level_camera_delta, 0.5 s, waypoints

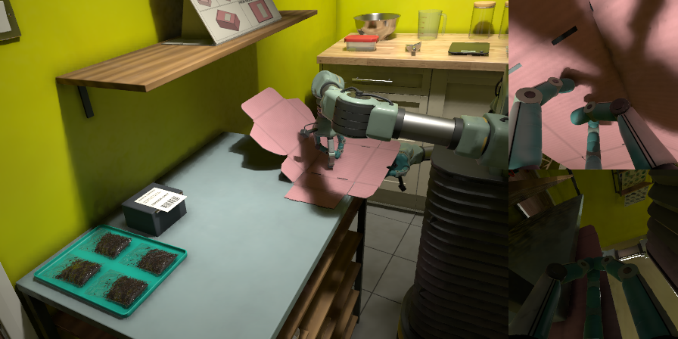R 380 654 1124, -48 -21 -85, 64 -75 -17, 0, tips 0 -5 146, 5 3 146, -4 3 147. L 186 596 1138, 1 100 0, -88 0 47, 48, tips 0 -22 117, 30 -19 146, -33 -18 146. Base. Camera 1413, -4 48 88, 100 8 0

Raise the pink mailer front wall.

R510475495487496472549t500529477i464480463m537478461 L499507499499500501501t500500500i500500500m499499501 B500500500
